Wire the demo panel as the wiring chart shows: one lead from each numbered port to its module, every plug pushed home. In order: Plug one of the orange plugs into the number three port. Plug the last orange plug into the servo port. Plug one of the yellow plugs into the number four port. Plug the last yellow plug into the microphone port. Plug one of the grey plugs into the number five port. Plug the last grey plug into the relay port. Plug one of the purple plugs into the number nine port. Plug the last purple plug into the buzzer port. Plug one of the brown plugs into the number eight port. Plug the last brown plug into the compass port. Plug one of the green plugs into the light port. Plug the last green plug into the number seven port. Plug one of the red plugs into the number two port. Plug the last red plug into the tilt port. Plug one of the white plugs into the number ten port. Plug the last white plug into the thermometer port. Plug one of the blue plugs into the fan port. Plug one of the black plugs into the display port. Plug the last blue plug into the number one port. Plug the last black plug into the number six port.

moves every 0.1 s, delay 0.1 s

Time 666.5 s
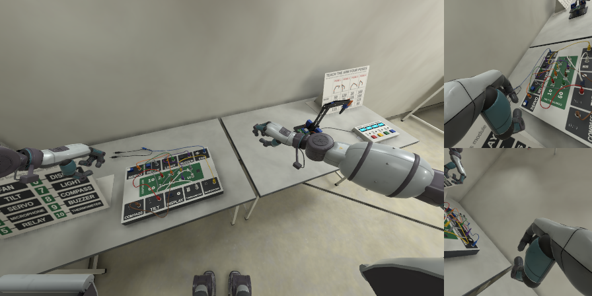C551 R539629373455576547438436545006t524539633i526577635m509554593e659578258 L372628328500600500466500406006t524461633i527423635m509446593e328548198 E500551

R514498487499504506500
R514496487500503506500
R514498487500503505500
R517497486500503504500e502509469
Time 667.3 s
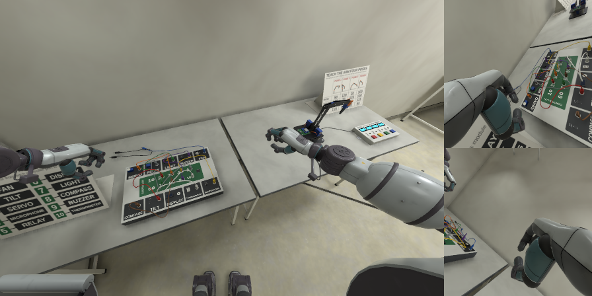C551 R552627362450571550449430550006t524539633i526577635m509554593e661585235 L372628328500600500466500406006t524461633i527423635m509446593e328548198 E500551

hold
hold
hold
hold
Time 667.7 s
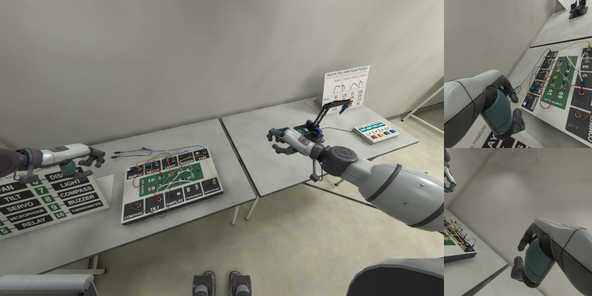C551 R552626361450571550450430550006t524539633i526577635m509554593e661586234 L372628328500600500466500406006t524461633i527423635m509446593e328548198 E500551

hold
L500499500
hold
hold
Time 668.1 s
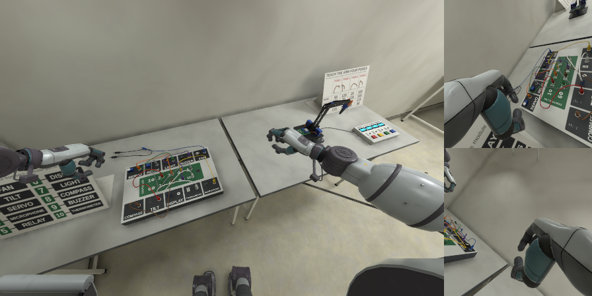C551 R552626362450571550450429550006t524539633i526577635m509554593e661585234 L372627328500600500466500406006t524461633i527423635m509446593e328548198 E500551

hold
B500500501
B500502508
B500506520
B499510534
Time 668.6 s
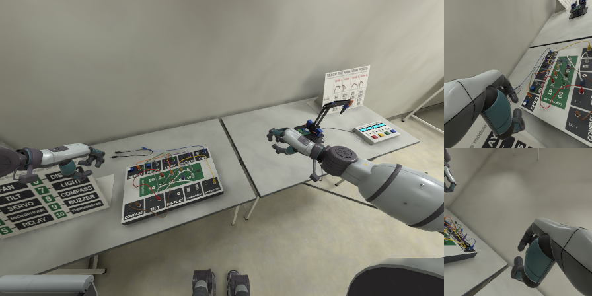C551 R552626362450571550450429550006t524539633i526577635m509554593e661585234 L372627328500600500466500406006t524461633i527423635m509446593e327548198 E500551

B499513546
B498516557
B498519567
B497521574
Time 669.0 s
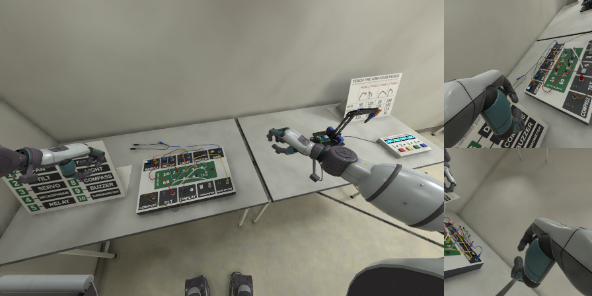C551 R552626362450571550450429550006t524539633i526577635m509554593e661586234 L372627328500600500466500406006t524461633i527423635m509446593e328548198 E500551

B497522578
B497522580
B497522579
B498521576
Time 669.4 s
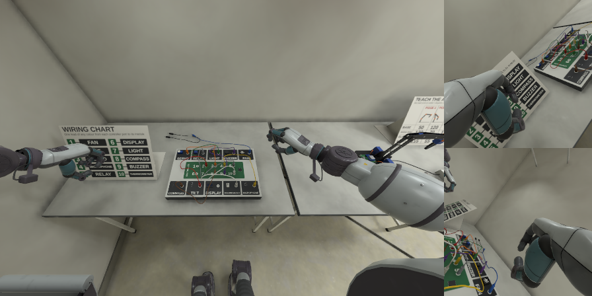C551 R552626362450571550450430550006t524539633i526577635m509554593e661585234 L372627328500600500466500406006t524461633i527423635m509446593e328548198 E500551

B498520570
B498518562
B498515551
B499511540
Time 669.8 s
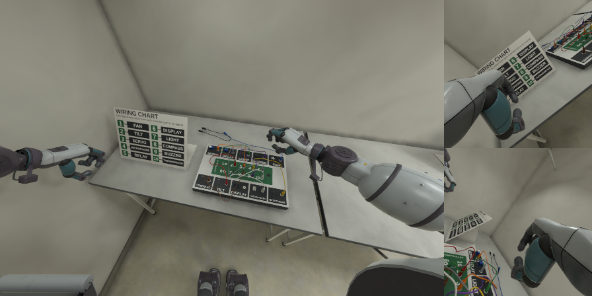C551 R552626362450571550450430550006t524539633i526577635m509554593e661585234 L372627328500600500466500406006t524461633i527423635m509446593e328548198 E500551

B500507527
B500503513
hold
hold
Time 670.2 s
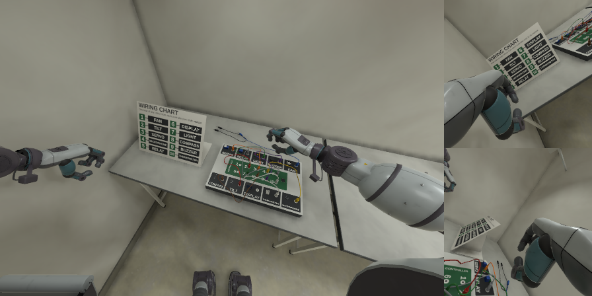C551 R552626362451571550449430550006t524539633i526577635m509554593e662585234 L372628328500600500466501406006t524461633i527423635m509446593e328548198 E500551

hold
hold
R499500500
hold
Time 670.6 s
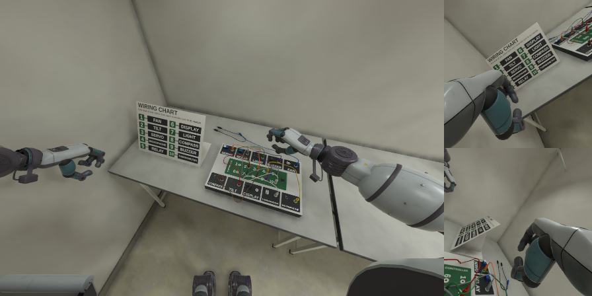C551 R552626362450571550450429550006t524539633i526577635m509554593e661585234 L372627328500600500466500406006t524461633i527423635m509446593e328548198 E500551

hold
hold
R497502509497502501500t500498500i500502500
R494503517494503503500
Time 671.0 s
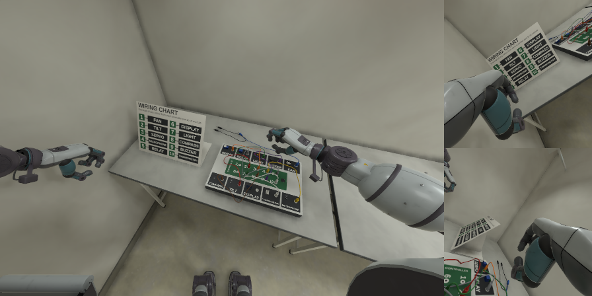C551 R552627362450571550450430550006t524539633i526577635m509554593e661586234 L372627328500600500466500406006t524461633i527423635m509446593e328548198 E500551

R493504523492504504500
R494505522491504504500
R494504521491505504500
R494504520491506504500
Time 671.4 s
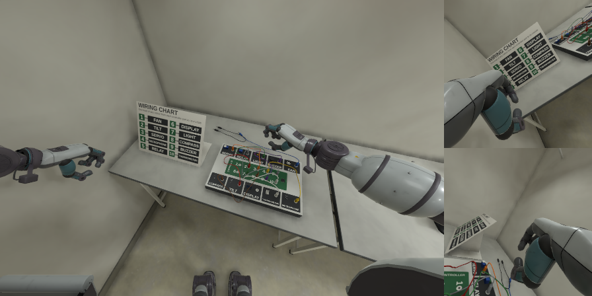C551 R549628369449573545456433559009t524537633i526579635m509554593e661582244 L372627328500600500466500406006t524461633i527423635m509446593e328548198 E500551

R493504520490507505500
R494504521489507505500
R494504521489507505500
R494504521489508505500
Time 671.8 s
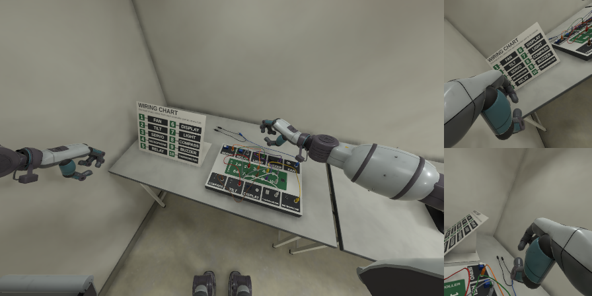C551 R546630378447576538466440572009t524537633i526579635m509554593e660577257 L372627328500600500466500406006t524461633i527423635m509446593e328548198 E500551

R493505519489508505500
R493504518490508505500
R494504518490509505500
R494504517490509505500
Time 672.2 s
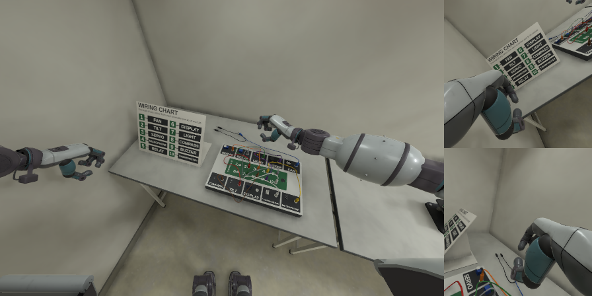C551 R544632386445577532478450584009t524537633i526579635m509554593e657573267 L372627328500600500466500406006t524461633i527423635m509446593e328548198 E500551

R494504517491509505500
R495505517492509505500
R494505516492510505500
R494504516492510505500
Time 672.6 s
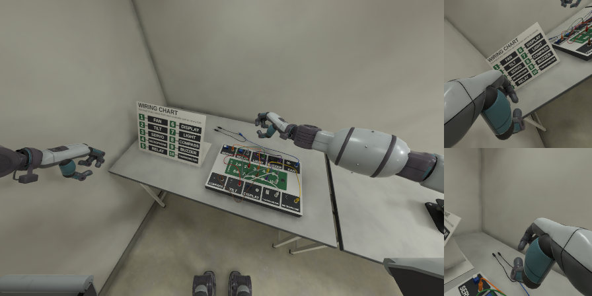C551 R541634393443577529493461592009t524537633i526579635m509554593e654574274 L372627328500600500466500406006t524461633i527423635m509446593e328548198 E500551

R494504516492510505500
R494504516493510505500
R494505515493511504500
R495505515493511504500
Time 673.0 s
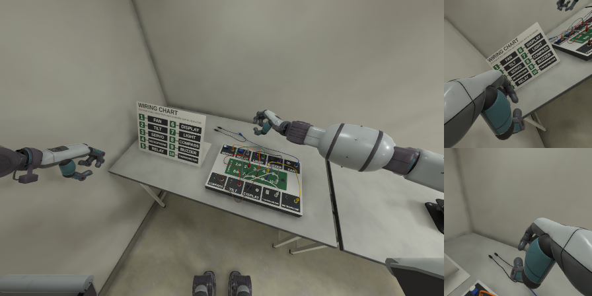C551 R539636399441576528508471595009t524537633i526579635m509554593e650576280 L372627328500600500466500406006t524461633i527423635m509446593e328548198 E500551

R494505516494511504500
R494506515494511504500
R494506515495512504500
R495505515495512503500
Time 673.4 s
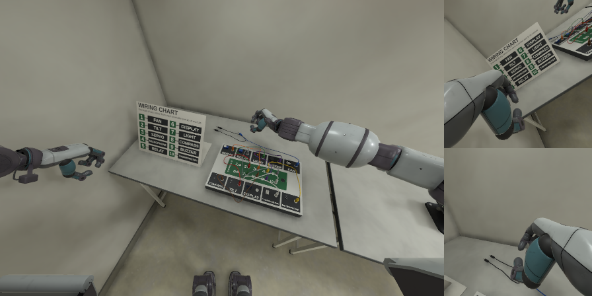C551 R536638406441575530525482595009t524537633i526579635m509554593e645581285 L372627328500600500466500406006t524461633i527423635m509446593e328548198 E500551

R494508514495512503500
R494508515496512503500e484512514
R494509515496512503500
R494508515497513502500
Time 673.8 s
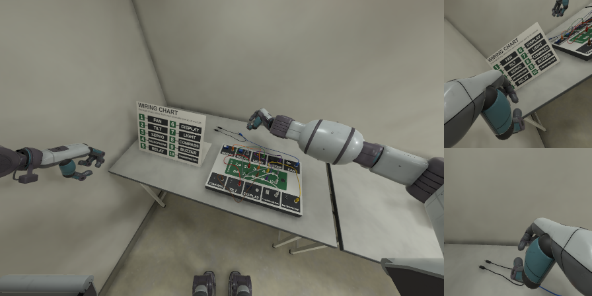C551 R534641412442574534541490591009t524537633i526579635m509554593e639586290 L372627328500600500466500406006t524461633i527423635m509446593e328548198 E500551

R494510514497513502500
R495513513497513502500
R495514512497513502500
R495516511498513501500
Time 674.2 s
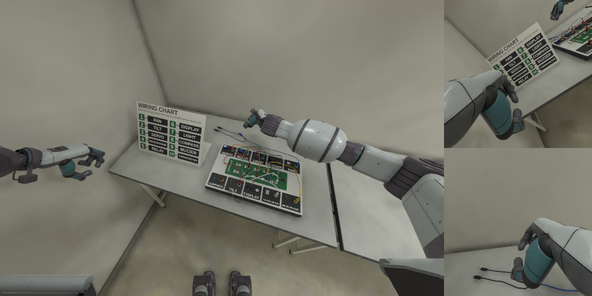C551 R532644418446573540557497582009t524537633i526579635m509554593e631592295 L372627328500600500466500406006t524461633i527423635m509446593e328548198 E500551

R495517509499513501500e478515510
R496521507499513500500
R497521506499513500500
R497524504499513500500
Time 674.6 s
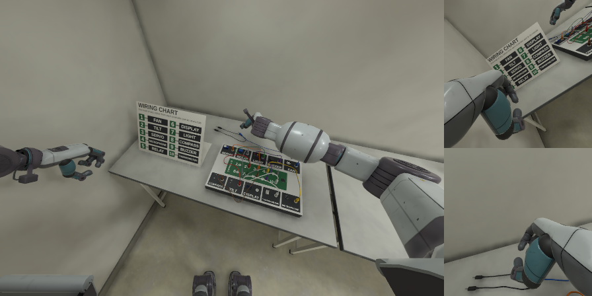C551 R531651423452573548571500571009t524537633i526579635m509554593e622599299 L372627328500600500466500406006t524461633i527423635m509446593e328548198 E500551

R498525503499514500500
R498527502499514499500e475518505
R499530500500514498500e475518505
R499533499501512498500e476518503
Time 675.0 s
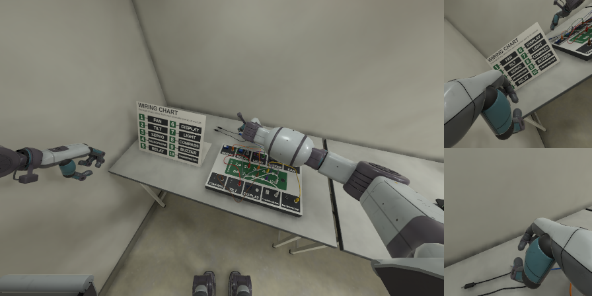C551 R530661425461574555583502556009t524537633i526579635m509554593e613607301 L372627328500600500466500406006t524461633i527423635m509446593e328548198 E500551

R499535498500509499500
R500528500500505499500
R500518500
R500509499501501499500
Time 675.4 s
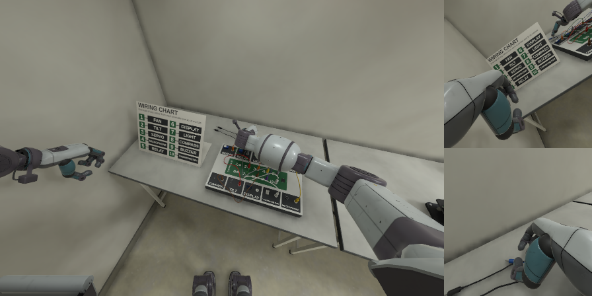C551 R530674425469574559589501545009t524537633i526579635m509554593e605613302 L372627328500600500466500406006t524461633i527423635m509446593e328548198 E500551

R500501500501501500500
hold
hold
hold
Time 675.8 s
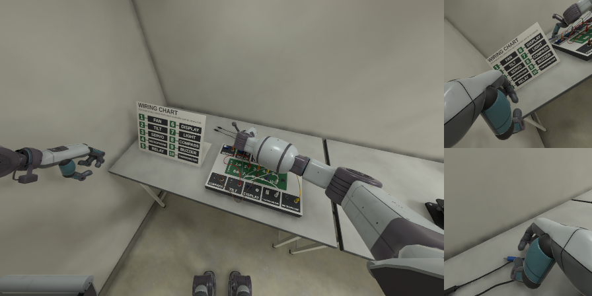C551 R530676425470574560590500544009t524537633i526579635m509554593e603615301 L372627328500600500466500406006t524461633i527423635m509446593e328548198 E500551

hold
hold
hold
R500500501
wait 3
R496502514500501500500
R492504527e476497517
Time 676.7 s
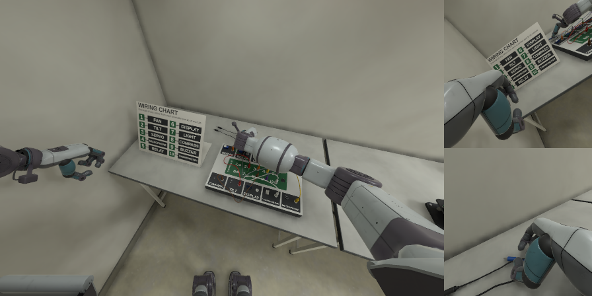C551 R530676425470574560590500544009t524537633i526579635m509554593e603615301 L372627328500600500466500406006t524461633i527423635m509446593e328548198 E500551

R488505533500502500500e469496521
R490507530
R492511521499502500500
R496512514
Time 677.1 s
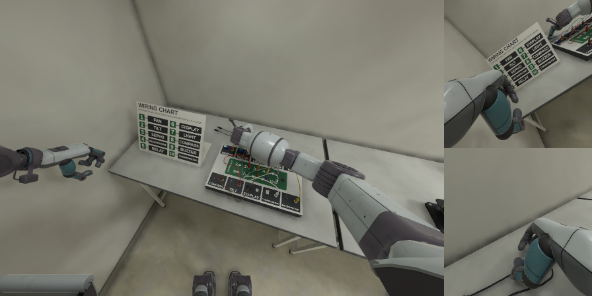C551 R527678437471574561591500542009t524537633i526579635m509554593e593614308 L372628328500600500466500406006t524461633i527423635m509446593e328548198 E500551

R497512507
R499512502
R501507496
R503503492
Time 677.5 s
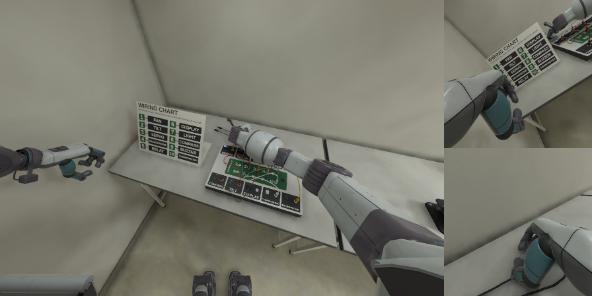C551 R525683441472575560591501541009t524537633i526579635m509554593e586615310 L372627328500600500466500406006t524461633i527423635m509446593e328548198 E500551

R504501489
R504501488e512500495
R505501488t499500500
R505501488
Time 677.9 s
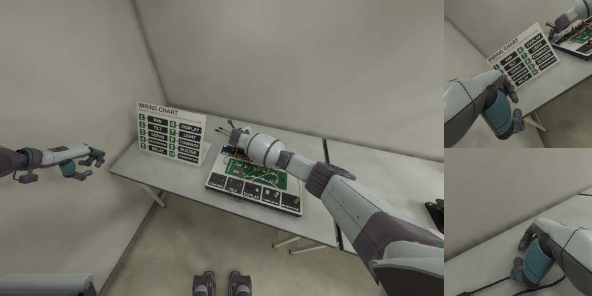C551 R526684437472575561591501541009t525537633i526579635m509554593e589616308 L372627328500600500466500406006t524461633i527423635m509446593e328548198 E500551

R504501488
R504501489
R503502494t498500501
R500503498
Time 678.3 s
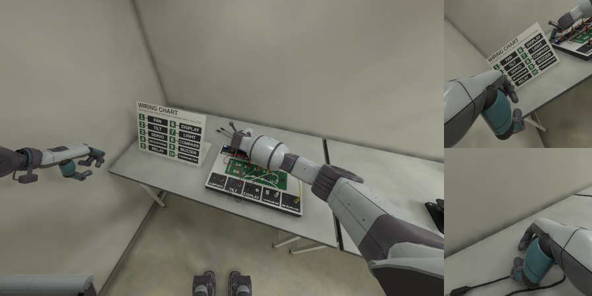C551 R529684432472575561591501541009t525537633i526579635m509554593e594617305 L372627328500600500466500406006t524461633i527423635m509446593e328548198 E500551

R500504501
R500504501
Rt497498501
hold
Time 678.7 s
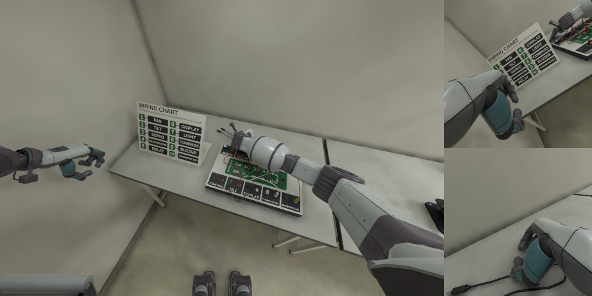C551 R529684432472574561591501541008t525538633i526579635m509554593e594617305 L372627328500600500466500406006t524461633i527423635m509446593e328548199 E500551

hold
hold
Rt496498501i499501500
R500503500
R503494495
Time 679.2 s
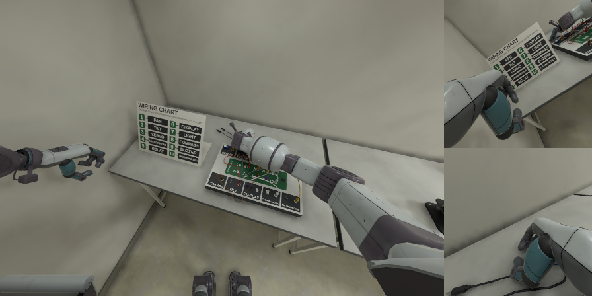C551 R529684432472574560591501541008t525538633i526579635m509554593e594617305 L372627328500600500466500406006t524461633i527423635m509446593e328548199 E500551

R506482489t496497501e518494496
R508472487e523490495
R508470487t502500500e522489495
R506480490t503501499i500499500
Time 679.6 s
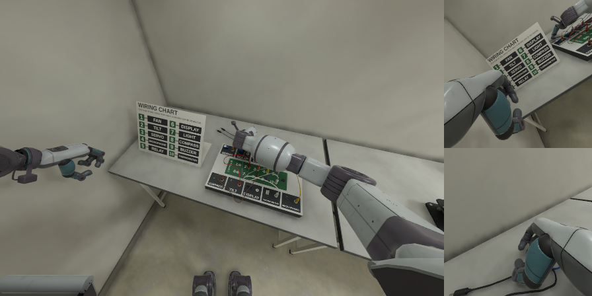C551 R531676427472574561591501541011t521535634i526580635m509554593e600615303 L372627328500600500466500406006t524461633i527423635m509446593e328548198 E500551

R502491495
Rt501501500
R500500501
Rt500501500
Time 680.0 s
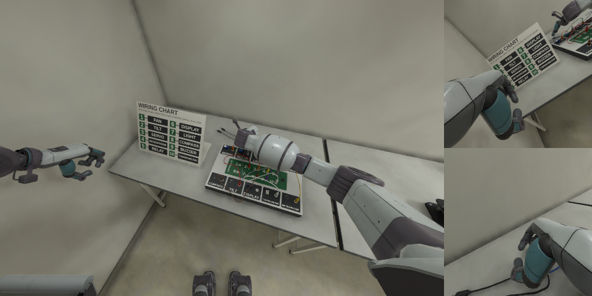C551 R532672425472575561591500541010t524537633i526579635m509554593e604613302 L372627328500600500466500406006t524461633i527423635m509446593e328548198 E500551

hold
R500500499
hold
hold
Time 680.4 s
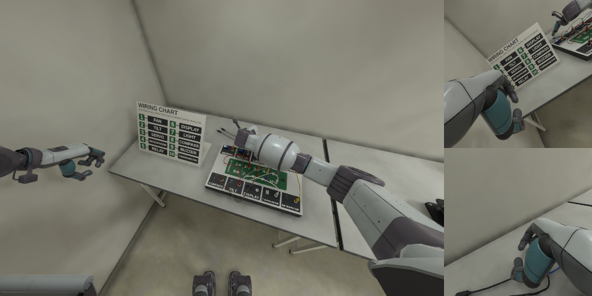C551 R532672425472575561591501541009t524537633i526579635m509554593e604613302 L372627328500600500466500406006t524461633i527423635m509446593e328548198 E500551

hold
hold
R490486503500496500500
R478474506500491500500
R466479510501488500500e494489513
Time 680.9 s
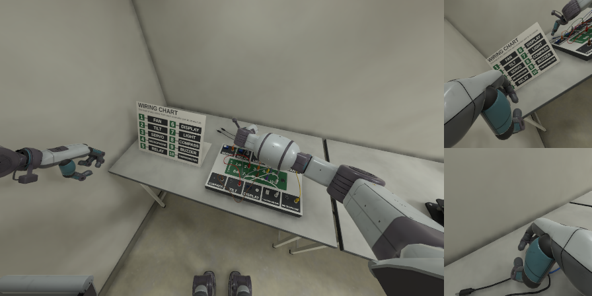C551 R530669426470574560590500544009t524537633i526579635m509554593e604613302 L372627328500600500466500406006t524461633i527423635m509446593e328548198 E500551

R458498510500486500500e486494514
R454511511500486500500e479500513
R458516511500487500500e477503511
R470522508500491500500e480506506
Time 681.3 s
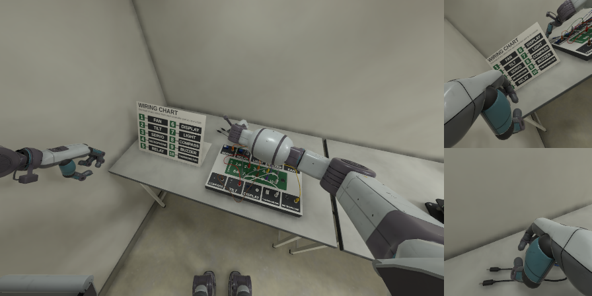C551 R512668430460575553580500560009t524537633i526579635m509554593e599610308 L372627328500600500466500406006t524461633i527423635m509446593e328548198 E500551

R485523504e485508501
R495519501500499501500e492507498
R498508500
R501502500
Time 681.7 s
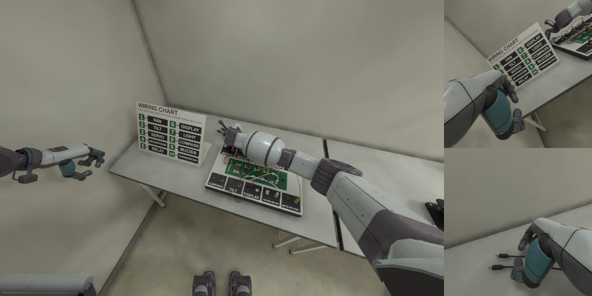C551 R506675431456575551576500565009t524537633i526579635m509554593e592613309 L372627328500600500466500406006t524461633i527423635m509446593e328548198 E500551

hold
R500501500
hold
hold
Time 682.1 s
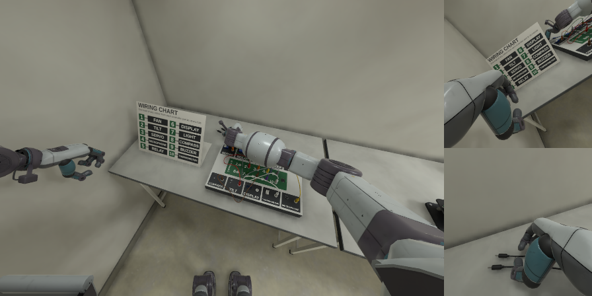C551 R506676431456574551576500565009t524537633i526579635m509554593e592613309 L372627328500600500466500406006t524461633i527423635m509446593e328548198 E500551

hold
R495503512500498500500
R490507524500496500500
R489510526
R491513519500498500500e479498510
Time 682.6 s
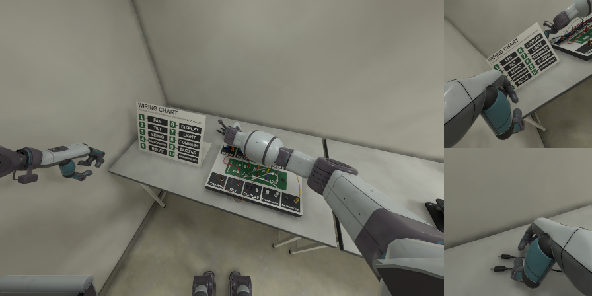C551 R503677436455574549574500567009t524537633i526579635m509554593e588613311 L372627328500600500466500406006t524461633i527423635m509446593e327548198 E500551

R494514510
R497512505
R497508503
R495504505
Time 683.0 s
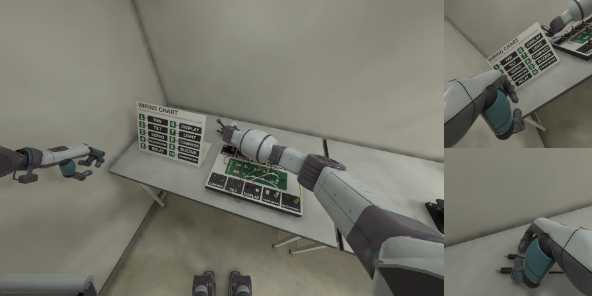C551 R501682441454574548573500569009t524537633i526579635m509554593e581613314 L372627328500600500466500406006t524461633i527423635m509446593e328548198 E500551

R493501506
R492503506
R496504504
R498505502
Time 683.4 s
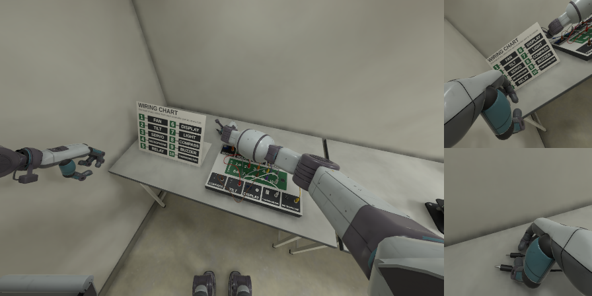C551 R498683444454574548573500569009t524538633i526579635m509554593e577613315 L372627328500600500466500406006t524461633i527423635m509446593e328548198 E500551

R500506500
hold
Rt499499501
Ri500501500
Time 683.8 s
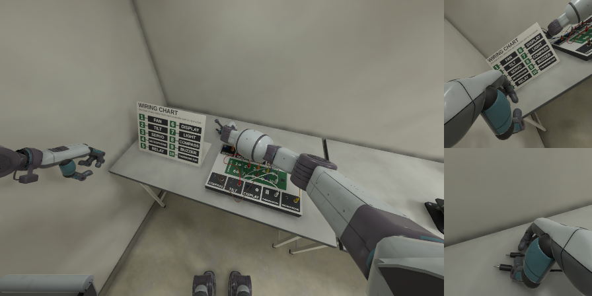C551 R498684445454574549573500569008t525538633i526579635m509554593e576613316 L372627328500600500466500406006t524461633i527423635m509446593e328548199 E500551

hold
hold
R500505501t498498502
hold
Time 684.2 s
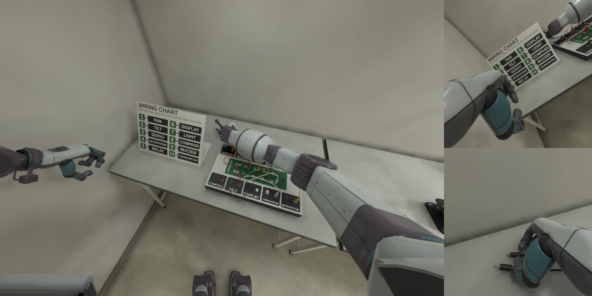C551 R498684444454574548573500569008t525538632i526579635m509554593e576613315 L372627328500600500466500406006t524461633i527423635m509446593e328548199 E500551

R500503501i499501501
R500500501500500499500t497498502
R498497502
R496497504501499499500
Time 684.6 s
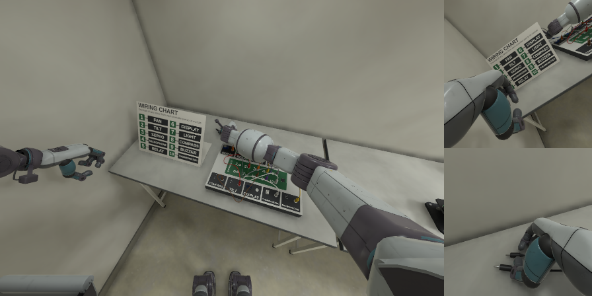C551 R498683444454574548573500569009t525538633i526580635m509554593e576613315 L372627328500600500466500406006t524461633i527423635m509446593e328548198 E500551

R496499504501499500500t498498501i500499500
R498504503e495497503
R499506501t500499500
R500506500
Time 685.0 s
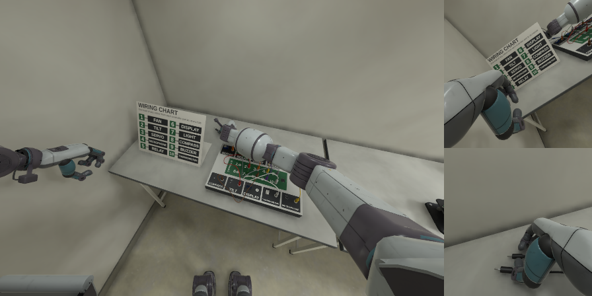C551 R497683446454574548572500569010t523536634i526579636m509554593e575612316 L372627328500600500466500406006t524461633i527423635m509446593e328548198 E500551

Rt501500500
R500505500
hold
hold
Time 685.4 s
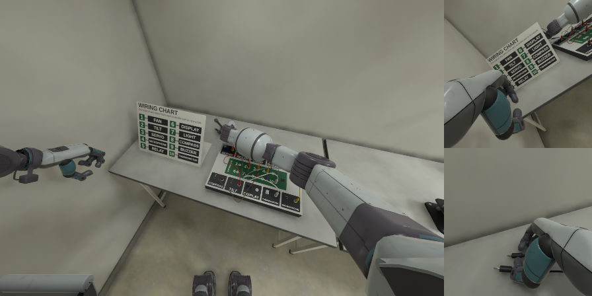C551 R497683446453574548572500570010t524537633i526579636m509554593e575612316 L372627328500600500466500406006t524461633i527423635m509446593e328548199 E500551

hold
hold
Rt499501501i500497500
Rt500504500i501495500
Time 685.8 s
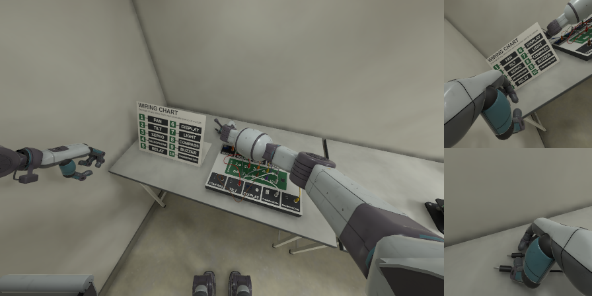C551 R497683446453574548572500570009t525537633i526579636m509554593e575612316 L372627328500600500466500406006t524461633i527423635m509446593e328548199 E500551

Ri501495500
Rt499504500i501495500
Ri501495500
Rt499503500i501495500
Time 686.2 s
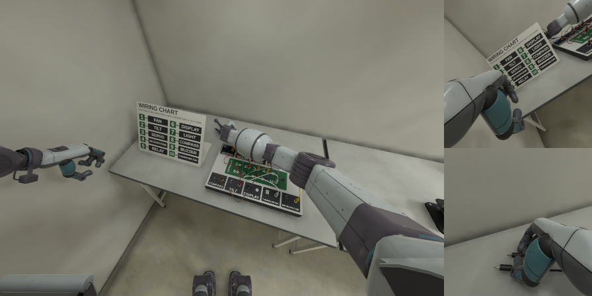C551 R497684446453574548572500570003t525540633i527573636m509554593e575612316 L372627328500600500466500406006t524461633i527423635m509446593e328548199 E500551

Rt499503500i500495500
Rt499500500i500499499
Rt499504498i500495497m500500498
Rt500509496i502491495m500499496
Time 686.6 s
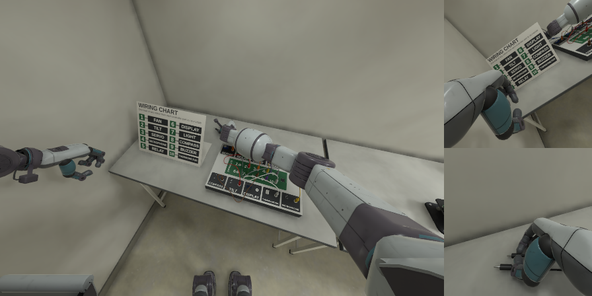C551 R496684446453574548572500569000t526541633i527569636m509554593e575612316 L372627328500600500466500406006t524461633i527423635m509446593e328548198 E500551

R501502500t500511496i502489495
R501498500m500500496
R501493500m500500496
R501485501t500511495m500500496
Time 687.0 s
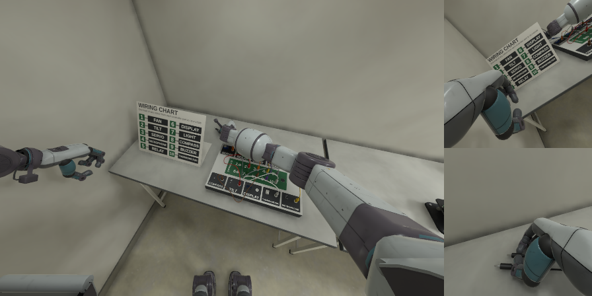C551 R497683445454574548572500569000t525542633i528568635m509554588e575612316 L372627328500600500466500406006t524461633i527423635m509446593e328548198 E500551

R500480501t500508497i502493497m500500496
R499477500t500506498i501495498m500500496
R499480499m500500496e509491504
R500486500e507492504
